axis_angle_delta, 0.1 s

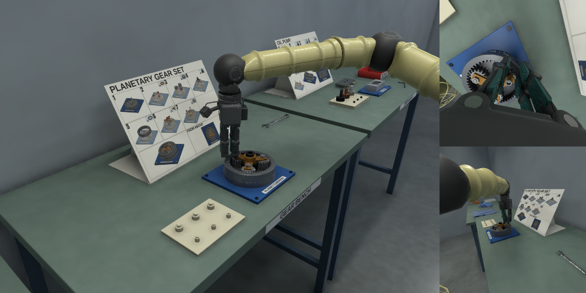R 797 -101 82, 0 -1 -100, 66 -75 0, 21. Base. Camera 292 634 530, 53 -72 -44, -81 -59 0

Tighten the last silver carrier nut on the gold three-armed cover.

position: -1.2 0.3 0.1; rotation: 0.02 0.01 1.00 26.5
base: 0.0 0.0 0.0
